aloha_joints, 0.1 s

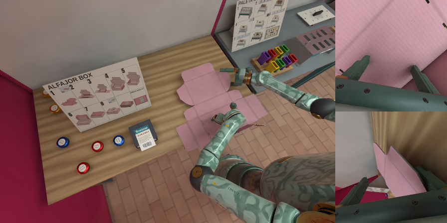R joints 44 7 -34 41 106 -34 18, 660 -57 866, 63 67 -39, -26 -29 -92, 110. L joints 41 28 -69 99 69 -92 35, 405 81 818, 12 -17 -98, -82 -57 -1, 96. Torso joints 394. Base. Camera 313 484 1636, 32 -17 -93, -39 -92 3
[0.718, 0.484, -1.202, 1.730, 1.205, -1.604, 0.614, 0.88, 0.770, 0.120, -0.601, 0.720, 1.845, -0.596, 0.320, 1.00, 0.394, 0.000, 0.000, 0.000]

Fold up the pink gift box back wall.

[0.711, 0.481, -1.205, 1.717, 1.199, -1.590, 0.602, 0.87, 0.773, 0.120, -0.603, 0.720, 1.843, -0.596, 0.324, 1.00, 0.393, 0.000, 0.000, 0.000]
